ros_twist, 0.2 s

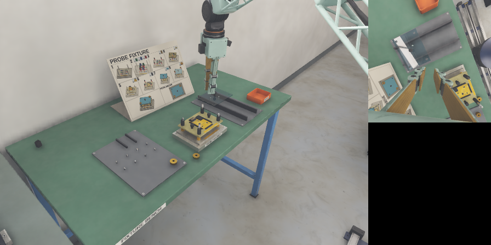R 938 -362 140, -1 1 -100, -84 54 1, 30. Base. Camera 277 534 710, 55 -60 -57, -73 -68 1

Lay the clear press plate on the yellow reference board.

twist: {linear: {x: 0.079, y: -0.197, z: -0.039}, angular: {x: -0.01, y: -0.01, z: -0.07}}
gripper: {position: 0.030}
cmd_vel: {linear: {x: 0.000, y: 0.000}, angular: {z: 0.00}}
